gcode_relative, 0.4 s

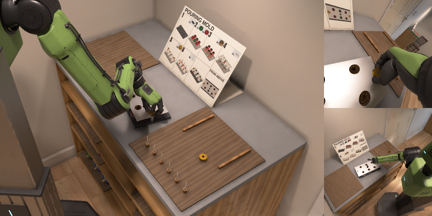R 276 -457 65, 0 1 -100, -44 -90 -1, 27, tips 15 23 124, 23 65 125, 6 66 125, -10 41 59. Base. Camera -799 -544 1120, 72 3 -69, 6 -100 1

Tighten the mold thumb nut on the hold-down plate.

G91 G1 X0.0 Y0.0 Z0.0 A0.2 B-0.3 C2.5 S37.6
M100 (thumb) -0.2 -1.6 1.3
M100 (index) 0.9 5.2 1.3
M100 (middle) -0.1 4.9 0.8
M100 (ring) 0.0 0.0 5.2
